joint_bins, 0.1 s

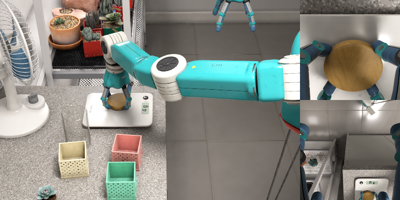R joints 93 19 -57 82 91 -107 -8, 419 19 276, 0 0 -100, 0 100 0, 126, tips 0 -73 123, 72 0 123, 0 72 123, -72 0 123. L joints 66 37 -59 42 -106 81 -75, 610 345 36, 2 1 -100, 0 -100 -1, 68, tips 0 45 123, 39 0 123, 0 -36 123, -41 0 123. Torso joints 554. Camera -390 1145 1029, 57 -54 -61, -70 -72 -2

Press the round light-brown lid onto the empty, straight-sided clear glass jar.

128 128 128 128 128 128 128 255 128 128 128 128 128 128 128 128 128 128 128 128 128 128 128 128 128 128 128 107 128 128 128 128 128 128 128 128 128 128 128 128 128
